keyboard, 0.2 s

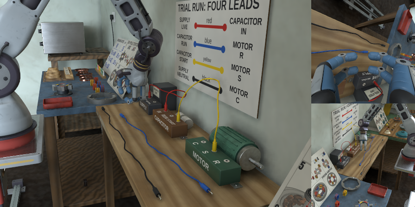R -110 297 1060, -37 85 37, -54 -53 65, 22, tips 18 -19 131, 18 19 131, -18 19 131, -18 -19 131. Base. Camera 404, 0 29 96, 100 0 0

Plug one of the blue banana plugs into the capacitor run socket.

> a7 f3 w9 k2 q14 l8
